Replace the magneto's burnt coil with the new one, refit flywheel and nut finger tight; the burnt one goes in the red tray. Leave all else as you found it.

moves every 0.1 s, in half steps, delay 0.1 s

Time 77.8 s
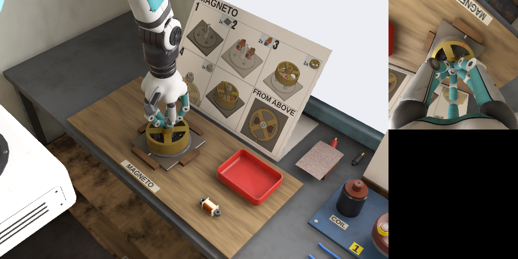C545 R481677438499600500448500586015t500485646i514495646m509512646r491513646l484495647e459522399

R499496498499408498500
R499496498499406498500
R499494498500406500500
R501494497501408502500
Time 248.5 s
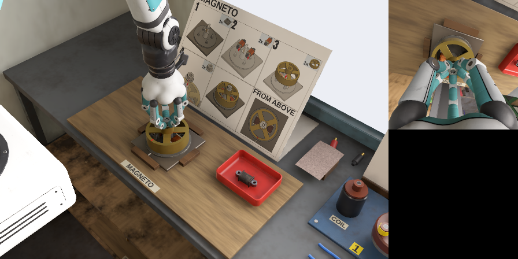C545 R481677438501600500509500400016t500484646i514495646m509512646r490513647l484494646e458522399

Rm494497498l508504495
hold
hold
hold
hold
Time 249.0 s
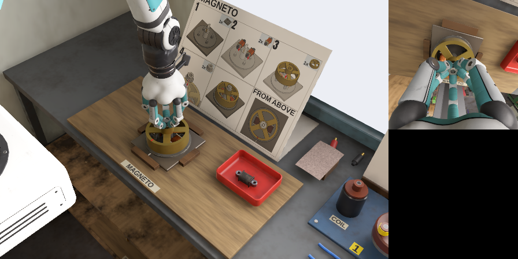C545 R481677438501600500509500400017t500484646i515495646m509512646r489514647l483494646e458522399

hold
Ri496502498m495498498r505493495l507504496
Rt500502499i498501499m498499499r502497498l503502498
Rt500499500i501500500m500500501r500500501l499500500
Rm500501500r499500500
Rt500499500i501500500m500501500r500500499
Rt500499500i501500500m500501500r500501500l499500500
Rt500498500i502499500m501502500r499502500l498499500
Rt500495500i506498500m503506500r497504500l495498500
Rm504507500l496499500
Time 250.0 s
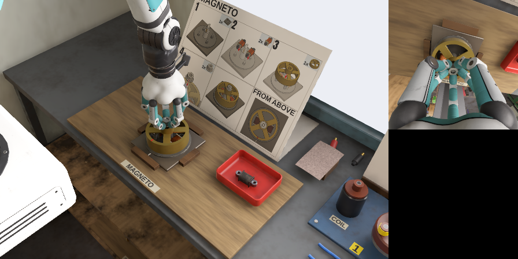C545 R481677438500600500509500400023t500480646i518494646m511515647r488516647l481493646e458522399

R501498497500500500500i504499500
Rm501502500r500501500
Rt500499500
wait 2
R499498498500456500500m500499500
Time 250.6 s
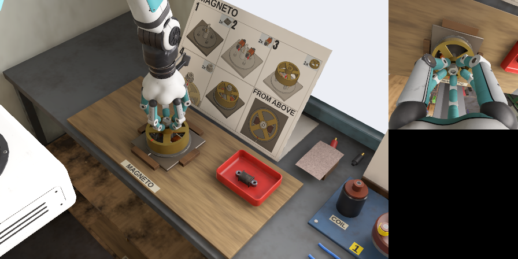C545 R481677438500600500509500400031t500477646i522493646m514519647r487519647l478493646e458522399

R499498498500414500500
R500498496500400500500
R500498496500400500500
R501498497500398500500
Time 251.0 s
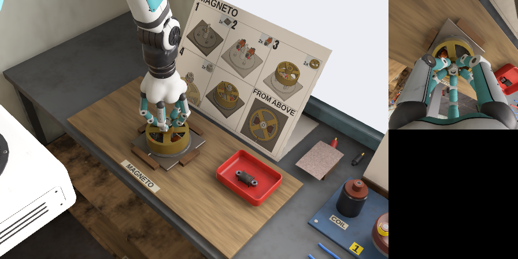C545 R481677438500600500564500423030t500477646i522493646m514519647r487519647l478493646e458522399

R499498498500398500500
R499498498500398500500
R501498497500398500500
R501498497500398500500
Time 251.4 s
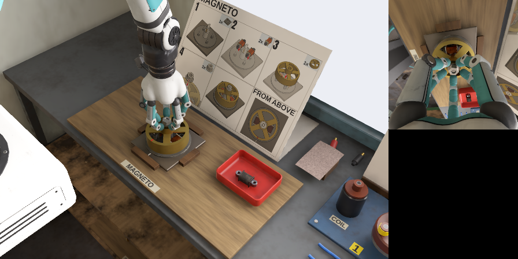C545 R481677438500600500599500489030t500477646i522493646m514519647r487519647l478493646e458522399

R501498497501400502500
R499498498501400502500
R501498497500398500500
R501498497500396500500
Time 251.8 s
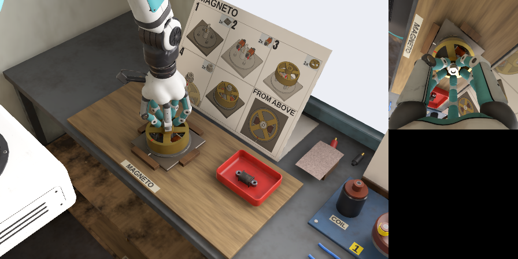C545 R481677438499600500580500561030t500477646i522493646m514519647r487519647l478493646e459522399

R499498498500396500500
R498500496500394500500
R500500496500394500500
R501498497500394500500
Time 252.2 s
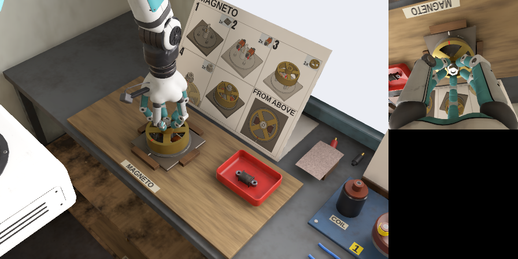C545 R481677438499600500513500599030t500477646i522493646m514519647r487519647l478493646e459523399

R501496497500394500500
R499498498500392500500
R499498498500392500500
R499498498500394500500
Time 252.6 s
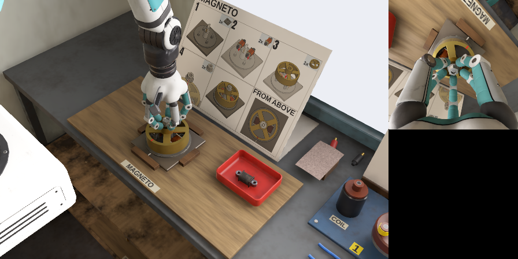C545 R481677438500600499437500578030t500477646i522493646m514519647r487519647l478493646e458523400

R499498498500394500500
R501498497500394500500
R501498497501394502500
R500498496501394502500
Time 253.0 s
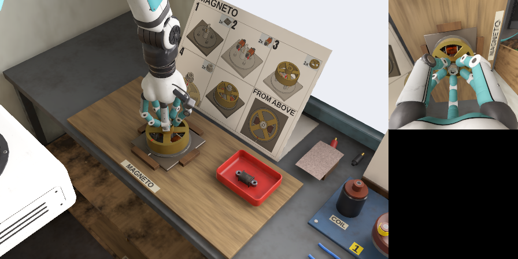C545 R481677438500600499400500509030t500477646i522493646m514519647r487519647l478493646e458523400

R498498496502392499500
R499498498502412499500
R499498498500456500500
R501498497
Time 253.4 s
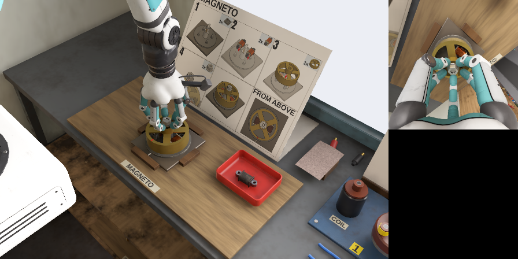C545 R481677438500600500418500443030t500477646i522493646m514519647r487519647l478493646e458522400

hold
hold
Rt500503500i498501500m498498500r502497500l503501500
Rt500504500i496502500m497496500r503495500l504502500
Rt500504500m497496500r503495500l504502500
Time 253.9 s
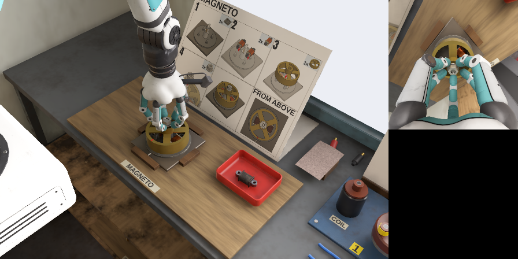C545 R481677438500600499418500443027t500478646i521493646m513518647r487518647l480493647e458522400

Rt500504500i495502500m497496500r504495499l505502500
Rt500504500i495501500m497496500r504495499l505501500
Rt500504500i495501500m497496500r501499499l503501500
Rt500501500i499500499m499499499r502498499l502501499
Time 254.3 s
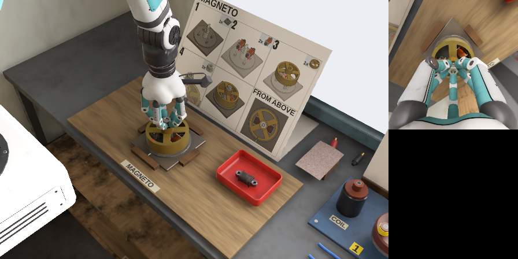C545 R481677438500600499418500443018t500483647i516495647m510514647r490514648l483495647e458522399

Rt500503498i494502496m496495496r505493496l507502496
Rt500504497i493502496m495494495r506492495l508503495
Ri494502497
Rm496495497r505493496
hold
Rl507503497
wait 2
R501498497500538500500
R501498497500576500500
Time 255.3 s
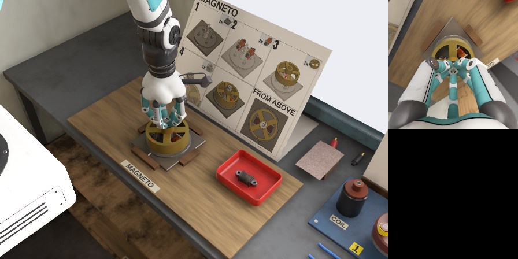C545 R481677438500600499416500446017t500484646i515495646m510513646r490514647l484495647e458522400

R501500497500592500500
R501498497500592500500t500504498i494503497m494494496r505491495l508502496
R501498497500592500500r504491495
R501498497500592500500
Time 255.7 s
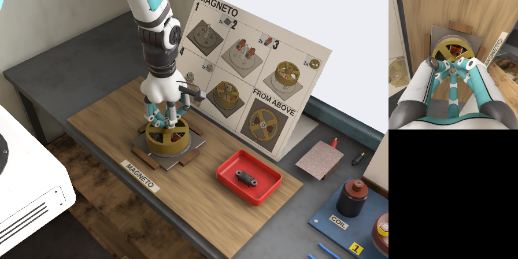C545 R481677438500600499401500510016t500484646i515495646m510513647r491514647l484495647e458522399

R501498497500592500500
R501500497500594500500
R500500496500594500500
R500500496500592500500
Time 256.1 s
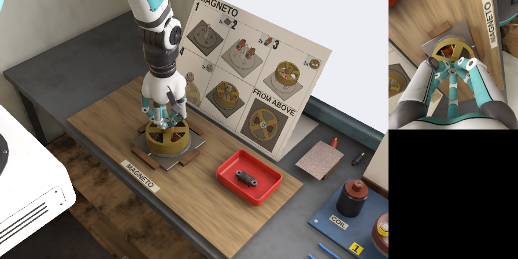C545 R481677438499600500431500572016t500484646i515495646m510513646r491513647l485495647e459523399

R501500497500592500500
R500500496500592500500
R500500496500592500500
R500498496500592500500
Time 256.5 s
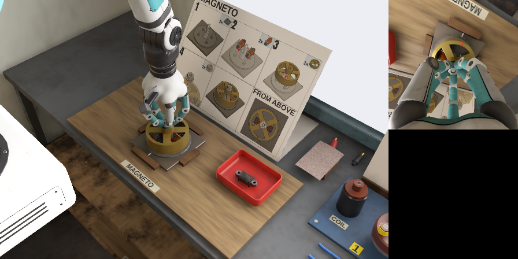C545 R481677438499600500493500600016t500484646i515495646m510513646r490513647l485495647e459522399

R500498496500592500500
R500500496500592500500
R498500496500592500500i494504497m493495496
R498500496500592500500
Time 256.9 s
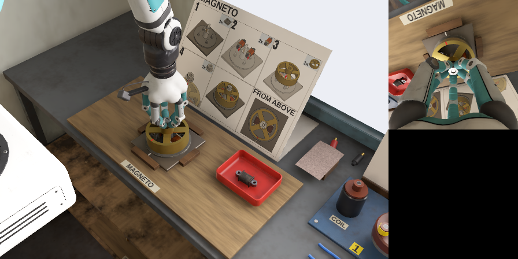C545 R481677438500600500559500581016t500484646i515495646m510513646r490513647l485495647e459522399

R500500496500592500500
R501500497500592500500
R501498497500594500500
R500498496500594500500
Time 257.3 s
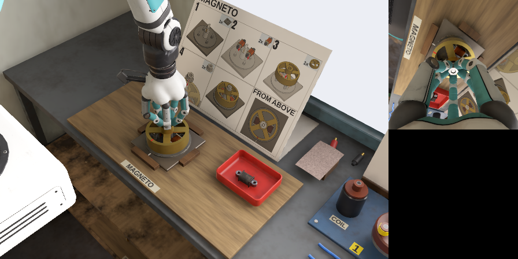C545 R481677438500600500597500524016t500484646i515495646m510513646r490513647l485495647e459522399

R499500498500592500500
R499500498500592500500
R501498497500592500500
R501498497500592500500r505492495l508504495
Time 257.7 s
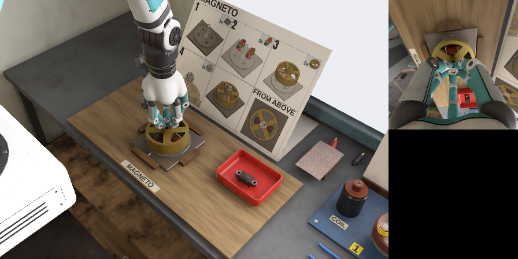C545 R481677438500600500590500456016t500484646i515495646m509513646r490513647l485495647e459522399

R499500498500592500500
R499498498500592500500
R499498498500592500500
R499500498500586500500
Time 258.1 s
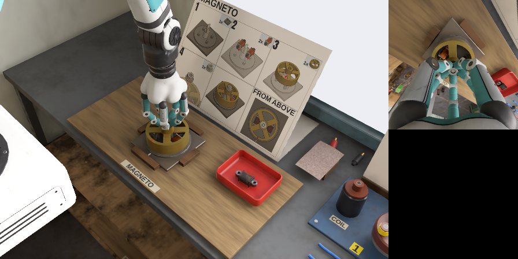C545 R481677438500600500541500409016t500484646i515495646m509513646r490513647l484495647e458523399

R498498496500554500500
R498498496500520500500
Rt500502499i496503498m495495497r505492496l507504497
Rt500503498i495503497m495495496r505492495l507504496
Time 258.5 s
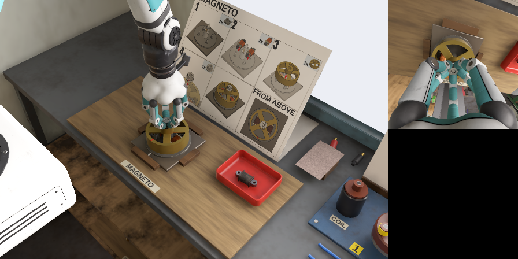C545 R481677438500600500509500400016t500484646i515495646m509513647r490513647l484495647e458522400

Rl508504496
Rr506491495
Rr505492495
R501498497t500502500i497502499m496496498r504494497l505503497
Ri496502498m495496497r504493496
Rt500501500i497502499m496497498r503495497l504503498
Ri499501499m499499499r501498499l502501499
Rt500500499i501500500m500500499r500500499l501500500
Rt500499499m500501500r500501500l499500500
Ri501500500m500501500
Rt500499500i501500500m501501500r499501500
Rt500497500i503499500m502502500r498502500l497499500
Rt500496500i504499500m502503500r497503500l495499499
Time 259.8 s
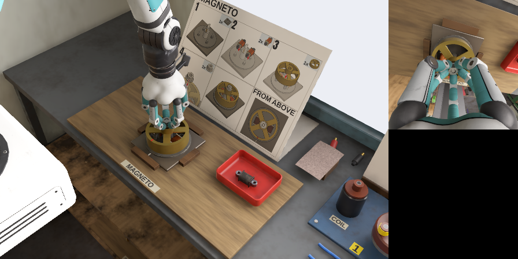C545 R481677438500600500509500400020t500482646i517495646m511515646r489515647l483494647e458523400

Ri504499500m502503500
Ri503499500r498503500l497499500
Rt500499500m501502500
Rt500499501r500501499
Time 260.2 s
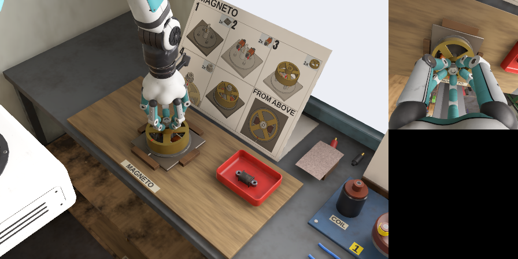C545 R481677438500600500509500400029t500478646i522493646m513518646r486519647l478493647e458523400

Rt500499501
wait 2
R499498498502458499500
R499498498502414499500
R500498496500400500500
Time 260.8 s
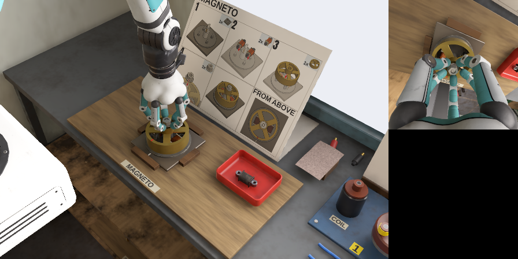C545 R481677438500600500539500408030t500477647i522493646m513519646r487519646l478493647e458522399

R501498497500400500500
R501498497500398500500
R501498497500398500500
R500498496500398500500
